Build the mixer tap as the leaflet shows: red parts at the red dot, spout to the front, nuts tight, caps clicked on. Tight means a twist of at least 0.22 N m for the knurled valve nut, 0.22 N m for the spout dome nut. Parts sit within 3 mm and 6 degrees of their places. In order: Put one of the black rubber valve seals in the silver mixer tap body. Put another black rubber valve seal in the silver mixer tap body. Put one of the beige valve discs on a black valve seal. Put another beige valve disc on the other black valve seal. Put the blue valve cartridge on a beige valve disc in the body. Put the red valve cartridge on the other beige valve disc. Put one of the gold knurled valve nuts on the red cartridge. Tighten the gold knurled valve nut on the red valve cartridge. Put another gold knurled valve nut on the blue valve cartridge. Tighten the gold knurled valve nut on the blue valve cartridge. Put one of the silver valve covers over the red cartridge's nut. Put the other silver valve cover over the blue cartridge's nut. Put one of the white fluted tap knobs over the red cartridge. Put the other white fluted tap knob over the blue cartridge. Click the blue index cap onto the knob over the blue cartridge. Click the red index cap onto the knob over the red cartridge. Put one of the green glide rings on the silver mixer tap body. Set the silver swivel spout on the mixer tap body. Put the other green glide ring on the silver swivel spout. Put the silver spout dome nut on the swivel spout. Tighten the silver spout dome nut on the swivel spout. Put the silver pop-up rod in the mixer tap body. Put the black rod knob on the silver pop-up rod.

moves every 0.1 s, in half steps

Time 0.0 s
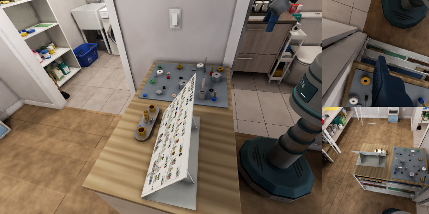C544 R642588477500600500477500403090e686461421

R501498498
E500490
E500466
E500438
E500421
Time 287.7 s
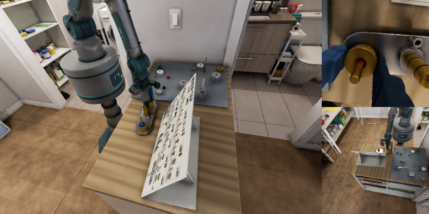C544 R467647401500600501461501408043e441493423

R498498501498504501500
R498498501500504500500
R498498501500504500500
R496498500500504500500
hold
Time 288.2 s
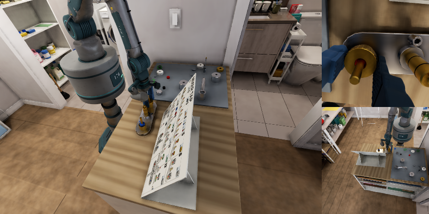C544 R467647401500600501458501409043e441493423

R496498500500504500500
hold
R497498499498504501500
hold
R497498499500502500500
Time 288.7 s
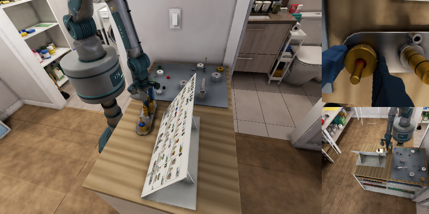C544 R467647401499600501455500411043e441493423

R497498499500504500500
hold
R497498499499502498500
R497498499499502498500
R497498499498504501500
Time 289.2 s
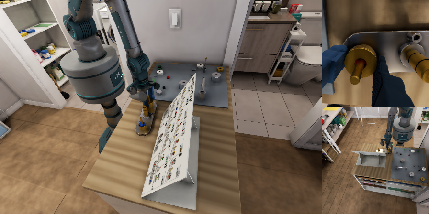C544 R467647401500600501453501412043e441493423

R497498499498504501500
R498498501500504500500
hold
R496498500500504500500
hold
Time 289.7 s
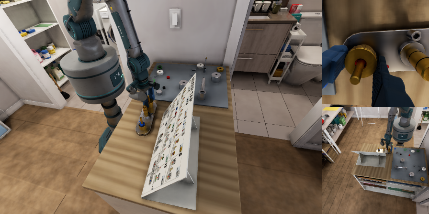C544 R467647401500600501450500413042e441493423

R496498500500504500500
R496498500500504500500
hold
R497498499500504500500
R497498499498506501500
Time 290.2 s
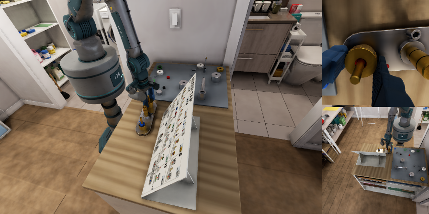C544 R466647401500600501448501414042e441493423

R498498501500500500500
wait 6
R498498501500500500500
R498498501500502500500
hold
hold
hold
hold
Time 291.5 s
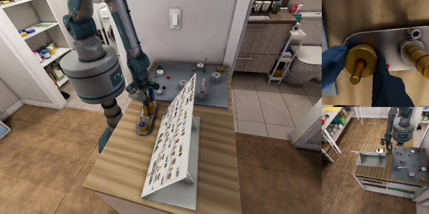C544 R466647401500600501447501415042e441493423

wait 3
R497498502500504500500
hold
R497498502500506500500
hold
hold
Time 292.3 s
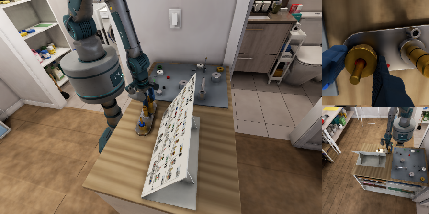C544 R466647401500600501446501416042e441493423

hold
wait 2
R498498501499502498514
R498498501499502498511
hold
hold
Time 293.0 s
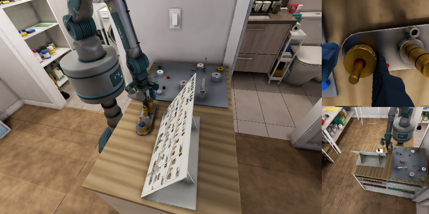C544 R466647401500600501445501416053e441493423

R498496501
R497494502
R496488501
R497480499
R497470499
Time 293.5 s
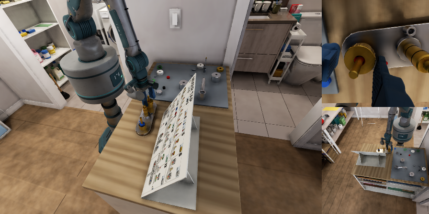C544 R466644401500600501445501417053e440492424

R497464499
R498456501500496500500
R498448501499490498500
R499442503498486497500
R502434503498482497500
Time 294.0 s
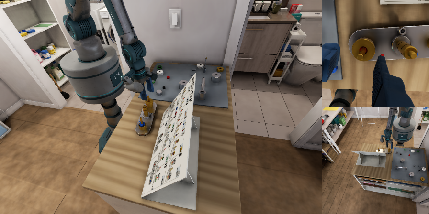C544 R466633401502600500450501413053e433483429

R513434511498480497500
R530438522497478495500
R551454535497476495500
R568474545498474494500
R576490553498474494500
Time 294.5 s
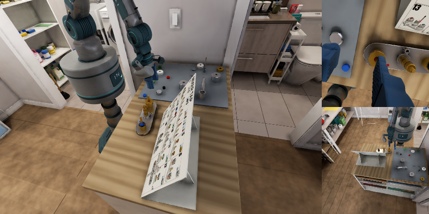C544 R478620408507600498472500404053e430476439

R579496554498474494500
R579498555498474492500
R579498552498474492500
R580498552499474492500
R579498553499474492500
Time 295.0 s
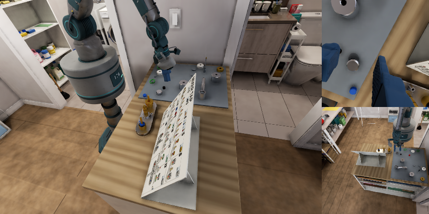C544 R499620422512599498495499400053e439479447

R580496553499474492500
R577496553498474492500
R576498550498474492500
R576498551499474492500
R578496551499474492500
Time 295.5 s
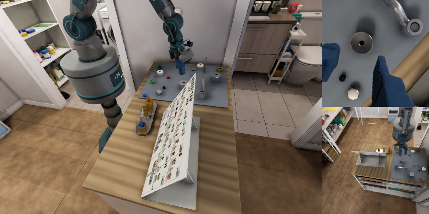C544 R520620435518598500519497402053e448484453

R579496554498474491500
R577498554498474491500
R578498553498476493500
R579498552499484496500
R580498553500492496500
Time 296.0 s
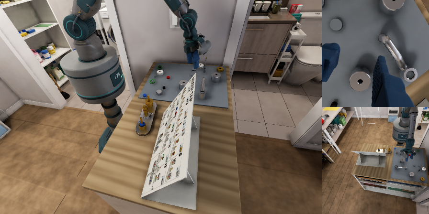C544 R539620448522598502537494407053e457491460

R577498552
R575498552501500498500
R576496551
R578496551
R576496550
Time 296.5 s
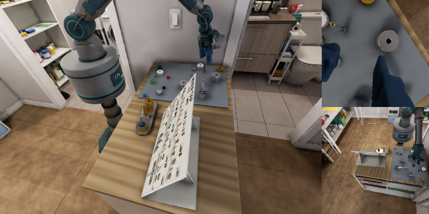C544 R563620463522598502538494408053e468502467

R573496551
R572498549
R571506548
R563520540
R553534533
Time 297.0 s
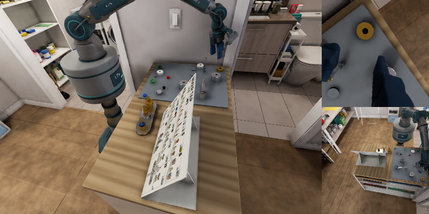C544 R580622474522598502538493408053e478521474

R539542525
R527544519
R517542512
R512536508
R510530507
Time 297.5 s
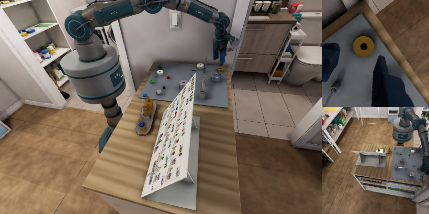C544 R588634479522597502538493408053e483538476

R506524505
R503516503
R501508503
R499504502
hold
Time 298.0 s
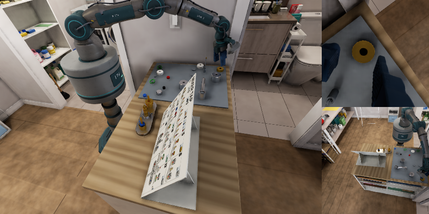C544 R590638481523597502537493408053e484544477

hold
hold
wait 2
R494496495
hold
hold
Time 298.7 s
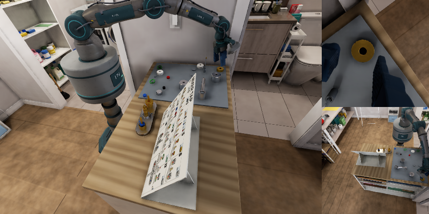C544 R589638480523597502538493408053e484544477

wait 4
R496498498
R496502498
R496504498
R498504499
R498504499
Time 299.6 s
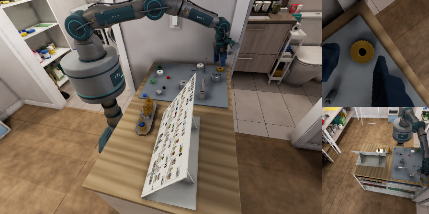C544 R590640480523597502538493408053e484545477

R496508498
R498508499
R498508499
R498508499
R498508499
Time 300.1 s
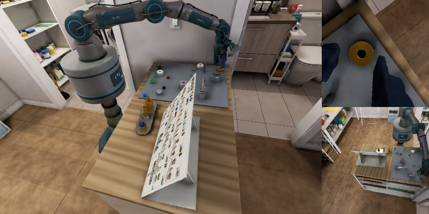C544 R590643480523597502538493408053e485549477

R498508499
R498506499
R498508499
R498508499
R498508499500498500500
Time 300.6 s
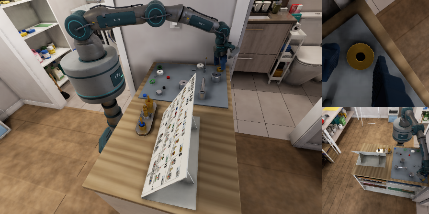C544 R591646480523597502538493408053e485554477

R498506499
R498508499
R498508499
R496508498
R496508500
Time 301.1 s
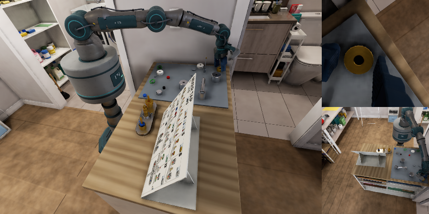C544 R592649480522597502538493408053e485560477

R496506498
R494506499
R495504497
R494500499
R494502499
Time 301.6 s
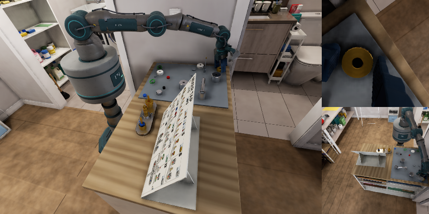C544 R593651480522597502538493408053e485566477

hold
hold
R492496498
hold
R489498499
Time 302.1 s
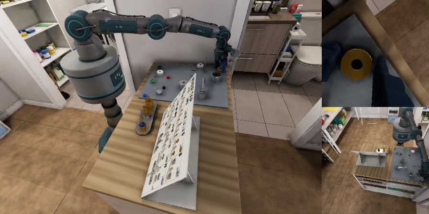C544 R593651480523597502538493408053e485570477

R489498499
hold
R490498498
R492500498
hold
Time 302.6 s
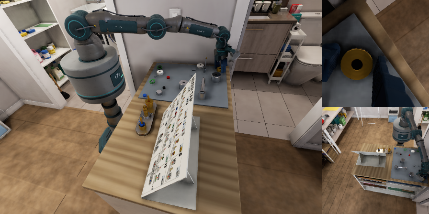C544 R593652480522597502538493408053e485570477

R492496498
hold
hold
hold
R489496499
hold
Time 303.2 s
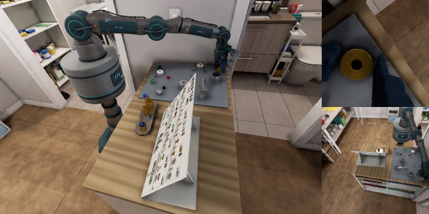C544 R593652480523597502538493408053e485571477

R489496499500500500483
R490496502
R489496504
R489496504
hold
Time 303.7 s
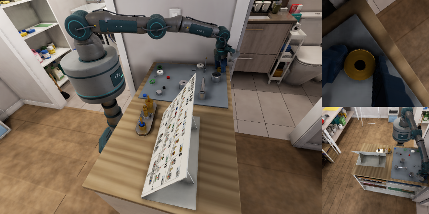C544 R593652481522597502538493408044e485569477

R490496502501500498492
hold
hold
hold
R492494498500500500500
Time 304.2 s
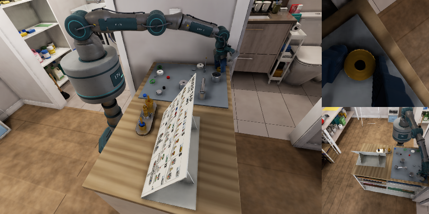C544 R592652482523597502538493408044e485565477

R492492498
R492486498
R492482498
R492478498
R490474498
